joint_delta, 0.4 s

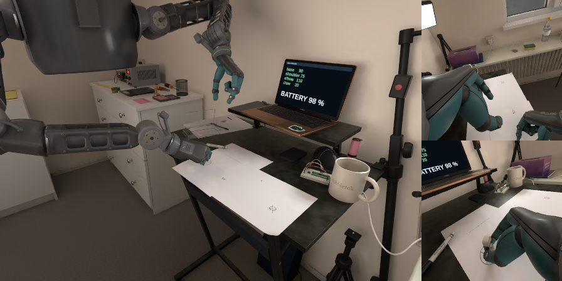R joints 44 14 -85 89 -138 28 -117, 384 213 33, -37 60 -71, 86 51 -1, 6, tips 15 32 124, 15 61 125, 7 45 63, -10 43 55. L joints 10 106 -25 142 55 -37 85, 413 274 235, 5 -36 -93, -99 -15 1, 23, tips 15 -20 124, 15 -74 125, 7 -43 74, -10 -40 66. Torso joints 495. Camera 940 -208 413, -70 58 -42, 63 77 0

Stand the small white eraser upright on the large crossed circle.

R486483497477484490501494t501512497i502486495m500500500r500501500 L500500500500500500500499t500500500i500500500m500500499r500500500
